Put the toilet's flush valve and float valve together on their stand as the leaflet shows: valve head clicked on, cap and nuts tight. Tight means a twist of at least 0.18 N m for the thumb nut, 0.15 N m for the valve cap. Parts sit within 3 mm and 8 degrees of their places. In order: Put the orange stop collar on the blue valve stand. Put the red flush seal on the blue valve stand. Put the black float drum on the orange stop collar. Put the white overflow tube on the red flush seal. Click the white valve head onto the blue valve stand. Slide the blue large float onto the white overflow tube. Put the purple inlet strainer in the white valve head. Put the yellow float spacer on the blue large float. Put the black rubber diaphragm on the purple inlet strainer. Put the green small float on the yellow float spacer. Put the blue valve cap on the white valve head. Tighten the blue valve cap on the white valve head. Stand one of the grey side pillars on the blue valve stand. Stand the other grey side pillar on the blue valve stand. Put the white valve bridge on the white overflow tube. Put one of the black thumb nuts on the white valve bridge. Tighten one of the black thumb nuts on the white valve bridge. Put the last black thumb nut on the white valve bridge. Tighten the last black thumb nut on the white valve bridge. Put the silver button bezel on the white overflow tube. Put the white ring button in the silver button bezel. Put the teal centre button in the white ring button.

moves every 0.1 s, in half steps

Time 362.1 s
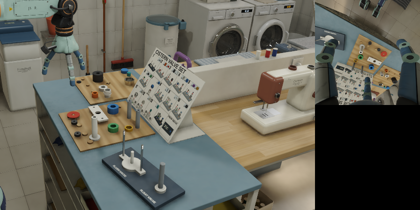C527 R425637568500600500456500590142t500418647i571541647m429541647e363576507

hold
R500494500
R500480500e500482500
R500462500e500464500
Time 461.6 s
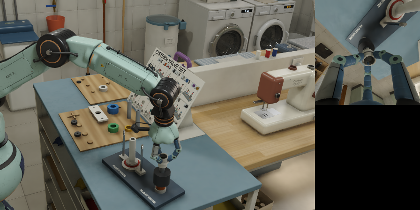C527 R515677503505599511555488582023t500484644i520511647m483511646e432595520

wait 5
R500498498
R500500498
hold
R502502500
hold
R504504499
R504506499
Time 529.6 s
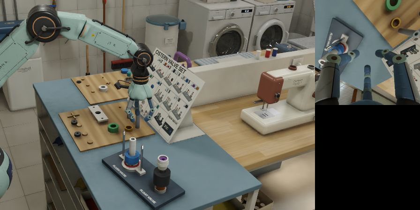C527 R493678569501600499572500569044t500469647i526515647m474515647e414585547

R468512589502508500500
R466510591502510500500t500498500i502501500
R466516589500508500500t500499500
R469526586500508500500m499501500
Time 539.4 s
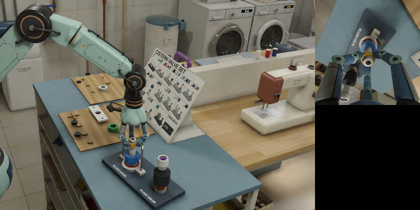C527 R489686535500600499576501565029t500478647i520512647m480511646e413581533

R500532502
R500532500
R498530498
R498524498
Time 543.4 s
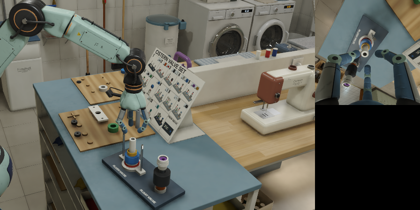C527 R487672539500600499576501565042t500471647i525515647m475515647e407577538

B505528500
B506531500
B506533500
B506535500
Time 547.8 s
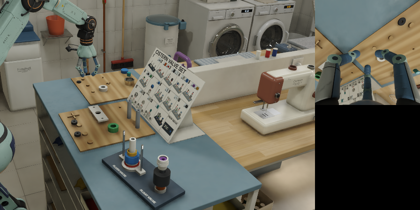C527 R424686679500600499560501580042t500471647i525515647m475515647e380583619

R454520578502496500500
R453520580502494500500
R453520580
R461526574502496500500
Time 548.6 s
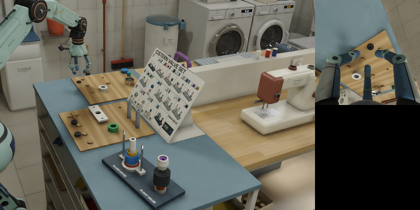C527 R407698710500600499556501583042t500471647i525515647m475515647e376600638

R493526517
R496516507
R500508502
hold
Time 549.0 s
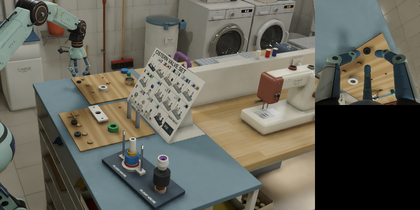C527 R406702713500600500556500583042t500471647i525515647m475515647e376603640

hold
R500500500
Rt500492502i506504502m494503502
Rt500476505i521512505m479512505
Rt500459502i536521502m464521502
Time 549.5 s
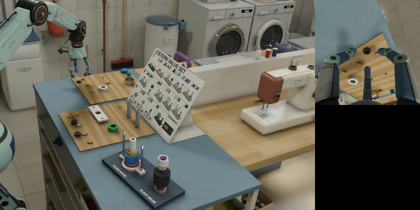C527 R406702713500600500556500583072t500455651i538522651m462522651e376603640

Rt500460498i538522497m462522497
Rt500471495i527515495m473515495
hold
hold
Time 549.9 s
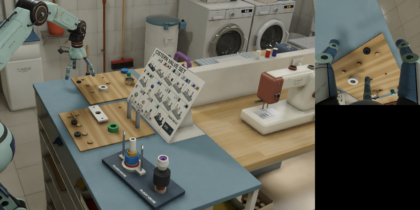C527 R406702713500600500556500583142t500419647i570540647m430540647e376603640

hold
hold
R500504498t500504500i497498500m503498500
R500506498t500507501i495498502m505497502
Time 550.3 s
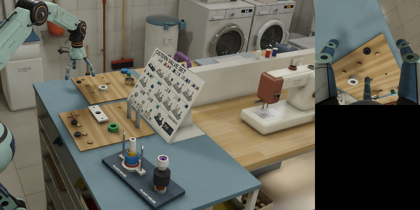C527 R406702713500600500556500583142t500419647i570540647m430540647e376603640

R500510498t500505500i497498500m503498500
R502514500t500511499i491495499m509495499
R502516500
R502520498t500508500i492495499m508496499
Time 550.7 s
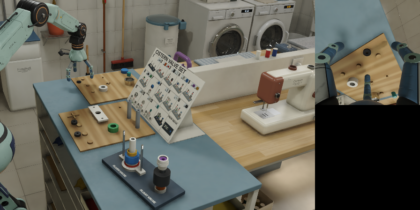C527 R406705712500600500556500583123t500431646i561535647m439535647e376604640

R500520498t500505500i490495499m510495499
R498520498t500505500i490494500m510494500
R498516500t500506500i489494500m511494500
R500514500t500507500i489494500m511494500
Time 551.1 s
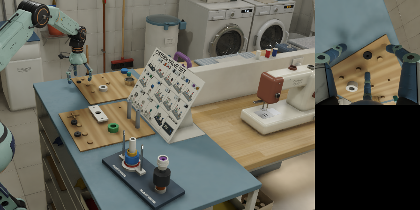C527 R406709712500600500556500583101t500438646i549528646m451529646e377606641

R500510500t500507500i489494500m511494500
R500508500t500508500i489494497m511494497
Rt500508500i490494492m510494492
Rt500509500i488493487m512493487
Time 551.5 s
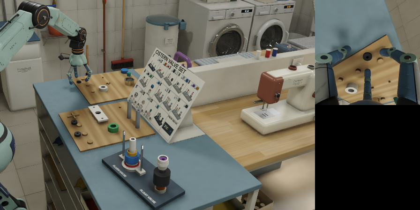C527 R406711712500600500556500583070t500449647i534520641m466520641e377607642

Rt500510498i490494489m510494489
Rt500512493i491495494m509495494
Rt500512489i497498498m503498498
Rt500512489i497498500m503498500
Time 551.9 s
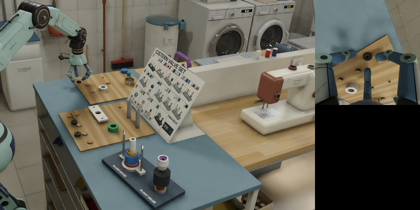C527 R406711712500600500556500583045t500465638i524514633m476514633e377606642

Rt500510493
Rt500507498i499499500m501499500
Rt500497503i496498498m504498498
Rt500498501i493496496m507496496
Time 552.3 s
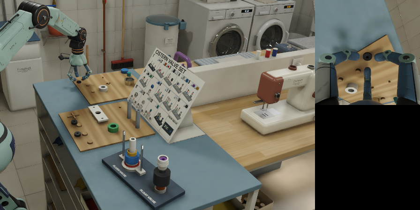C527 R406711712500600500556500583038t500471635i523513632m477513632e377606642

Rt500497500i499500500m501500500
Rt500503497i502501501m498501501
Rt500505498
Rt500504497i500500499m500500499
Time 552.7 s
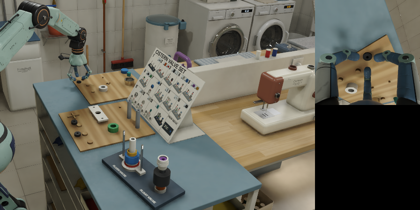C527 R406711712500600500556500583035t500472633i522512632m478513632e377606642

Rt500503500i501501501m499501501
Rt500501500
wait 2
R500502500
R500506500
R500510500
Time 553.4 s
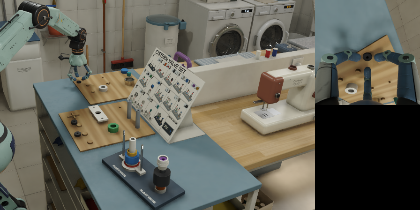C527 R406711712500600500556500583036t500474633i522513633m478513633e377607642

R502510500
R502508500
R500508500
R500508500
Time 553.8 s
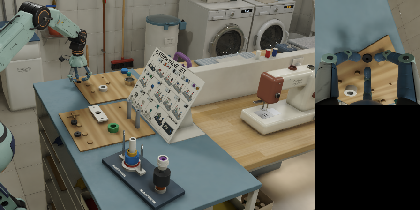C527 R406713712500600500556500583036t500474633i522513633m478513633e377608642

R500508500
R500506500
R500504500
R500504500
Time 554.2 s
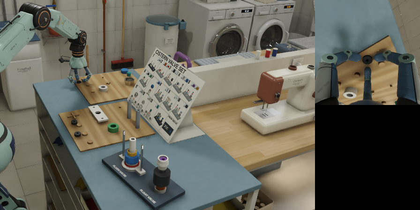C527 R406715712500600500556500583036t500474633i522513633m478513633e377609643

R500504500
R500504500
hold
R500504500
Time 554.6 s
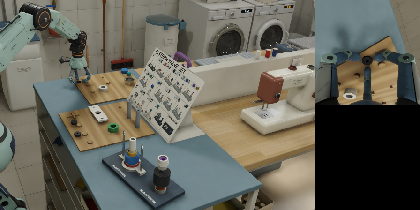C527 R406715712500600500556500583036t500474633i522513633m478513633e377609643

R500504498
R500504498
R500504500
R500504500
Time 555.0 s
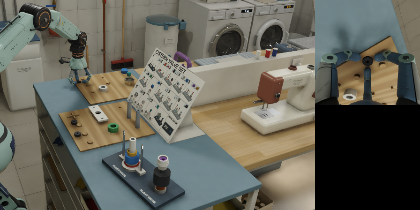C527 R406716712500600500556500583035t500474633i522513633m478513632e378609643

R500506500
R500500500
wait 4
Rm500499500
Rt500505500i496497500m504497500
hold
Ri496497500m504498500
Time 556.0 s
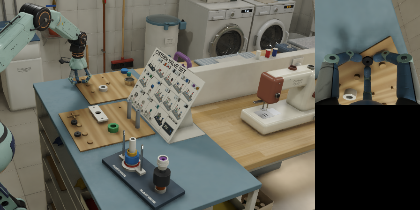C527 R406716712500600500556500583029t500478633i520511633m480511633e378609643

Rt500503500i495497500m504498500
Rt500503500m504498500
Rt500503500i495498500m504497500
Rt500504500i499500500m501500500
R500502498t500500499i498499498m502499498
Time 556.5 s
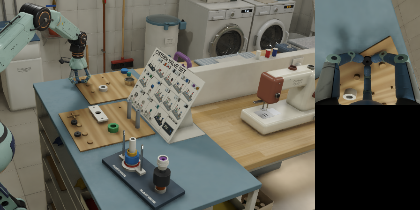C527 R406716712500600500556500583021t500481633i516509633m484509633e378609643

Rt500502497i495497496m505497496
Rt500501498
hold
R500502500i496498498m504498498
hold
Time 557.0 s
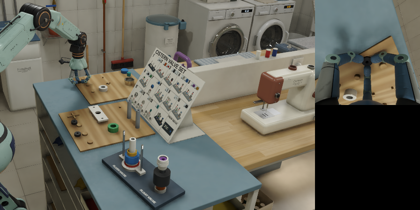C527 R406716712500600500556500583020t500481632i515508632m484509632e378609643

hold
R500502500
hold
R500504500
hold
R500502500
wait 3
R500498500
R500496500
R500492500
R502488500
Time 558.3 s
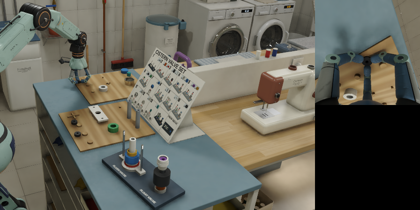C527 R406715712500600500556500583020t500481632i515508632m484509632e378609643

R502486500t500502499
R500484502
R500482502
R500482500
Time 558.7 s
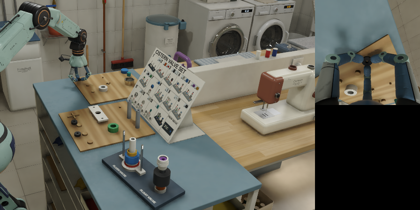C527 R407712712500600500556500583020t500481632i515508632m484509632e377607642

R500482498
R498482500
R498482500
R500480500
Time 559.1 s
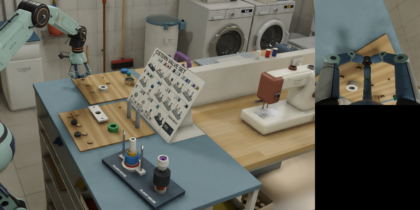C527 R406708712500600500556500583020t500481632i515508632m484509632e377605641

R500480500
R500480500
R500482500
R500484500
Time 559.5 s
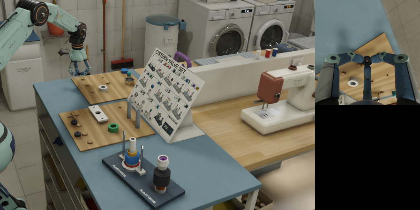C527 R406704712500600500556500583020t500481632i515508632m484509632e376603640

R500484500
R500486500
R500490500
R500494498i497498499
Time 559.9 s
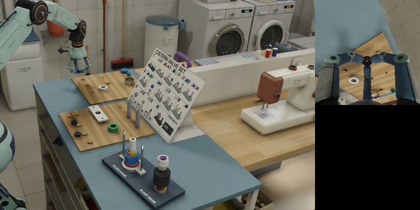C527 R406701712500600500556500583020t500481632i515508632m484509632e376602639

hold
hold
R500500500
Rm503498499
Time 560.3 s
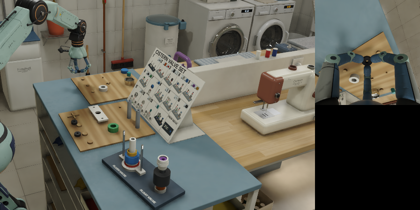C527 R406700712500600500556500583020t500481632i515508632m485509632e376601639

Ri496499498
B500496500
B499490500
Ri496498498m504498498 B499484500
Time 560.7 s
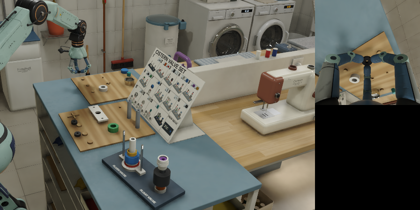C527 R407701710500600500556501583020t500481632i515508632m484509632e376601637

B499478499
B498473499
Ri497498498 B498469500
B498467500
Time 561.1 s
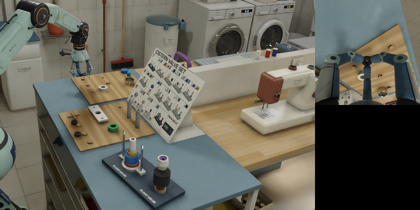C527 R411700700500600500556500583020t500481632i515508632m484509632e381601627

B498466499
B498467499
B498469500
B498473500
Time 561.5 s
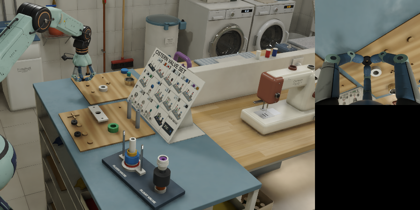C527 R417700686500600500556500583020t500481632i515508632m484508632e386601613

B498478499
B499483499
B500490500
hold
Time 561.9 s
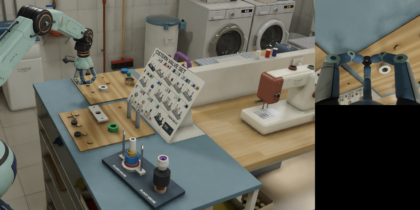C527 R420700678500600500556500583020t500481632i515508632m484508632e389601606

hold
hold
hold
hold
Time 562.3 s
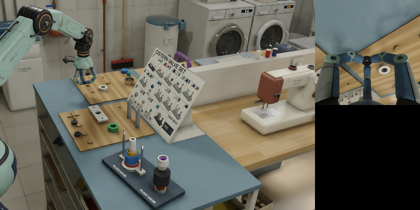C527 R420700679500600500556500583020t500481632i515508632m484508632e389601606

hold
hold
R503498496
R505496493
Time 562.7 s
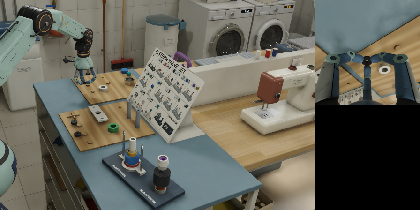C527 R420700678500600500556500583020t500481632i515508632m484508632e389601606

R509492485
R510490480
R513486474
R519484467
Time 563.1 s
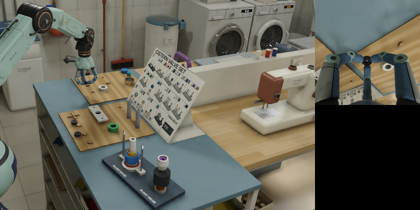C527 R422698674500600500556500583020t500481632i515508632m484508632e390598603

R526482460
R529480455
R531474449
R534472444
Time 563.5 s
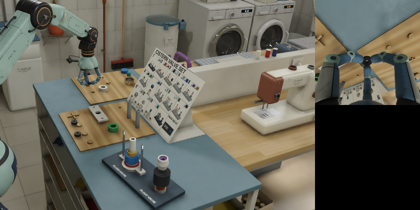C527 R428694664500600500556500583020t500481632i515508632m484508632e392591596

R536472440
R536472440498498500500
R536474440
R535476440
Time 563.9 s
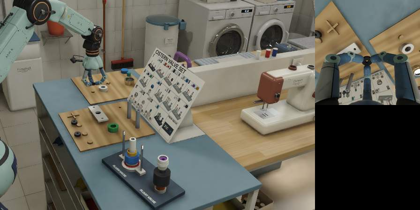C527 R436687651500600500556500583020t500481632i515508632m484508632e393584587

R535478440
R535476438
R537478438
R539480436
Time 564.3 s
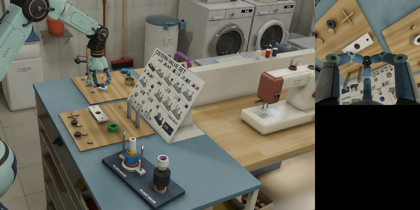C527 R443683637500600500556500583020t500481632i515508632m484508632e394579578

R539482436
R539484438
R539486436m504497497
R540490434
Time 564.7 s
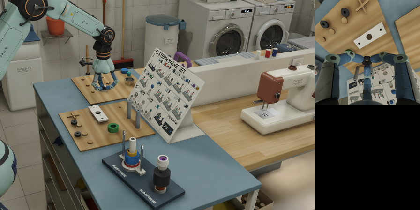C527 R452679623500600500555500583020t500481632i515508632m484508632e396576571

R539490438
R538490440
R535490440
R536490434
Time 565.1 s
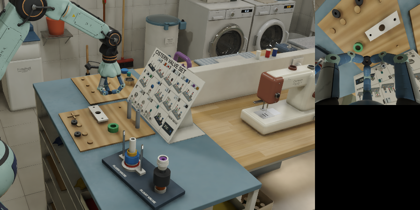C527 R459677611500600500556500583020t500481632i515508632m484508632e397574565

R538490434
R537492436
R535492440
R533488439
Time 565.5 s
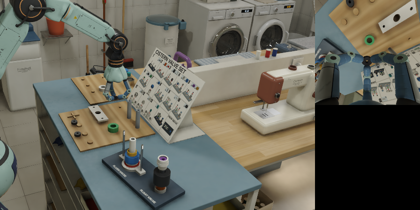C527 R468675595500600500556500583020t500481632i515508632m484508632e399573559

R533490437
R535494436
R538494434
R540494434
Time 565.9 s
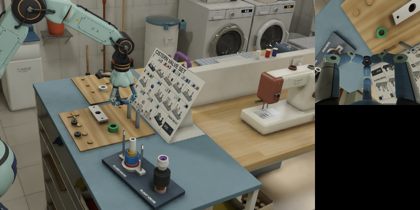C527 R475673580500600500556500583020t500481632i515508632m484508632e401573554

R538494434
R536494434
R536496434
R536500430
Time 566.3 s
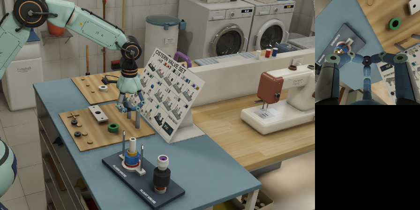C527 R483672566500600500555500583020t500481632i515508632m484508632e405575549

R534502431
R534500433
R536498434
R534498433
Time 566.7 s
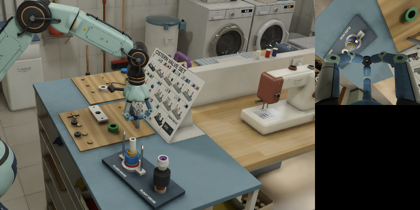C527 R490672551500600500556500583019t500481632i515508632m484508632e410578544

R535498436
R536500440
R539500438
R537498436
